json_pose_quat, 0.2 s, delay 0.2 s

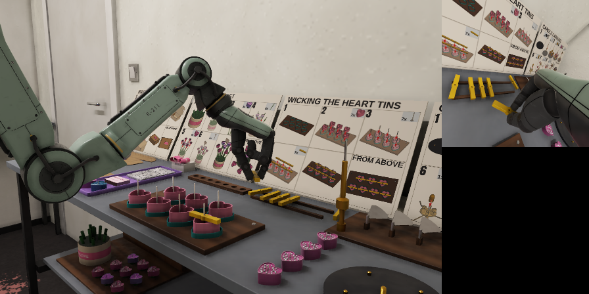R 626 -178 107, 5 -5 -100, 70 -71 7, 0, tips 19 44 149, 21 70 151, 8 54 76, -13 51 67. Base. Camera -26 -736 329, 68 71 -19, 72 -70 0
{"arm": {"position": [0.626, -0.178, 0.107], "rotation": [0.033, 0.923, 0.382, 0.013], "gripper": 0.000, "thumb": [0.019, 0.044, 0.149], "index": [0.021, 0.070, 0.151], "middle": [0.008, 0.054, 0.076], "ring": [-0.013, 0.051, 0.067]}, "base": [0.000, 0.000, 0.000]}

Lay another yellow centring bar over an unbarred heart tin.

{"arm": {"position": [0.561, -0.156, 0.107], "rotation": [0.026, 0.859, 0.511, 0.015], "thumb": [0.020, 0.053, 0.147], "index": [0.023, 0.062, 0.147]}}
